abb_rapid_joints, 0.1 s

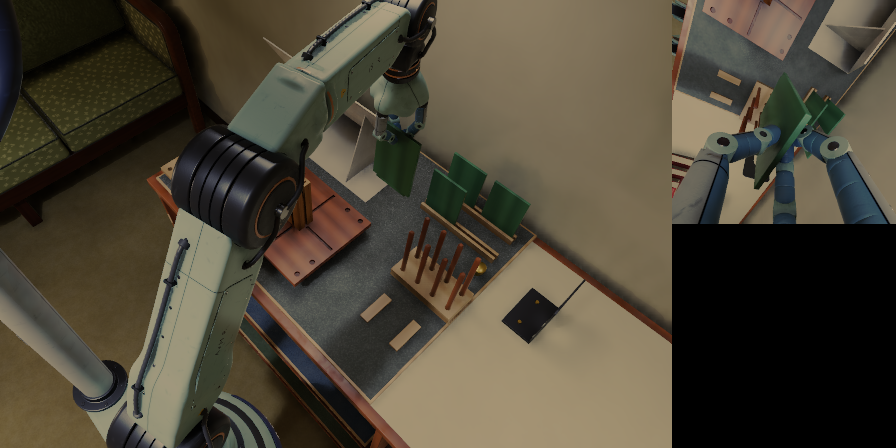R joints -14 25 66 -3 78 14, 573 129 1233, 12 0 -99, 99 0 12, 0, tips 0 -12 146, 5 4 146, -4 4 146. Torso joints 322. Base. Camera 62 -248 1876, 38 40 -83, 73 -69 0
MoveAbsJ [-13.9,25.5,66.2,-2.8,77.8,14.3], vmax, fine, tool0;
g_MoveTo 0.1;
Set_thumb [0.0,-12.0,145.7];
Set_index [5.3,3.6,145.9];
Set_middle [-4.3,3.7,146.1];
Set_torso [321.6];
Set_base [0.0,0.0,0.0];

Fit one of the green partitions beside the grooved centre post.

MoveAbsJ [-19.4,26.6,63.5,-3.1,81.7,19.6], vmax, fine, tool0;
g_MoveTo 33.9;
Set_thumb [0.0,14.8,127.9];
Set_index [-25.3,-14.5,115.5];
Set_middle [27.1,-15.7,114.7];
